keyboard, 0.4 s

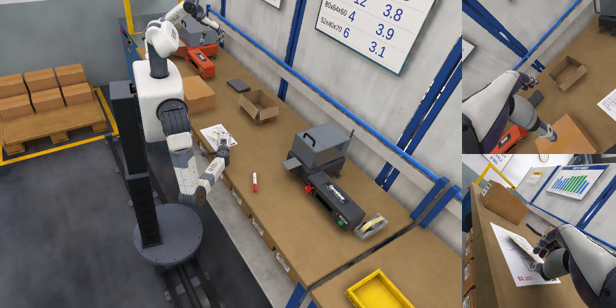R 19 1169 1335, 1 71 71, 1 -71 71, 14, tips 15 32 124, 21 61 125, 4 61 125, -13 62 121, -28 64 109. L -60 708 1619, 0 100 0, -95 0 -31, 96, tips 15 12 123, 21 -106 124, 4 -106 125, -13 -107 122, -28 -104 102. Base. Camera 2055, 4 69 72, 100 -6 0

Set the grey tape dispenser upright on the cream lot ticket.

R> d1 r37 s34 k6 z17 thumb 0 -9 0 index -1 9 0 middle 0 9 0 ring 0 9 0 little 0 9 0
